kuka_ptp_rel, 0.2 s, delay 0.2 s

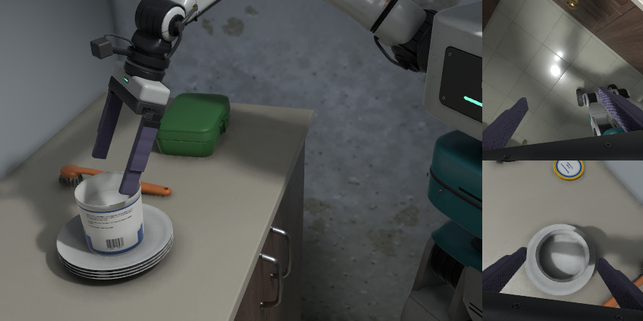R joints -46 137 38 84 -68 55 -152, 615 -346 166, 42 0 -91, 0 -100 0, 128. L joints 153 50 -131 91 -54 101 -150, 419 335 301, 0 0 -100, 0 -100 0, 128. Torso joints 382. Camera 850 528 669, -42 -76 -49, -87 49 -3

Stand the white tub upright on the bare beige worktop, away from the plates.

R: PTP_REL {A1 -2.79, A2 0.79, A3 -0.17, A4 -1.54, A5 -0.18, A6 -2.19, A7 -0.26}
L: PTP_REL {A1 0.06, A2 0.03, A3 0.00, A4 0.08, A5 0.00, A6 0.01, A7 0.05}
